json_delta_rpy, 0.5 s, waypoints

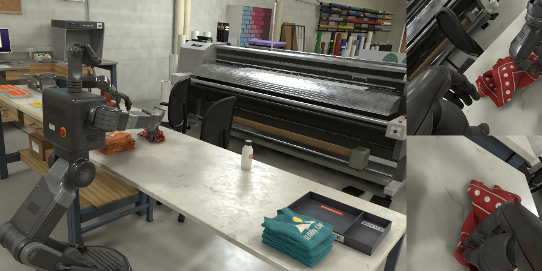R 605 145 27, 0 0 -100, 42 91 0, 0, tips 15 36 125, 22 50 125, 3 51 125, -13 47 122, -28 49 109. L 527 310 191, 14 -5 -99, -94 31 -15, 36, tips 15 -21 124, 21 -72 126, 4 -73 125, -12 -73 122, -28 -75 109. Base. Camera -858 -1490 778, 73 60 -31, 65 -76 6

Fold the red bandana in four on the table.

{"right": {"position": {"x": -3.9, "y": -9.9, "z": 48.2}, "rotation": {"roll": 2.2, "pitch": -1.0, "yaw": -5.2}, "thumb": {"thumb_x": 4.1, "thumb_y": 33.0, "thumb_z": -15.0}, "index": {"index_x": -2.6, "index_y": -16.1, "index_z": -6.8}, "middle": {"middle_x": 1.3, "middle_y": -8.6, "middle_z": -4.5}, "ring": {"ring_x": 0.1, "ring_y": -0.5, "ring_z": -0.2}, "little": {"little_x": 0.1, "little_y": 0.8, "little_z": 0.0}}, "left": {"position": {"x": -0.6, "y": -0.2, "z": 0.4}, "thumb": {"thumb_x": -0.3, "thumb_y": 0.7, "thumb_z": 0.1}, "index": {"index_x": -0.1, "index_y": 0.2, "index_z": 0.3}, "middle": {"middle_x": 0.0, "middle_y": -0.2, "middle_z": 0.1}, "ring": {"ring_x": 0.0, "ring_y": -0.1, "ring_z": 0.0}, "little": {"little_x": 0.0, "little_y": -0.2, "little_z": 0.0}}, "base": {"forward": 0.1, "left": -0.1, "turn_left": 0.0}}
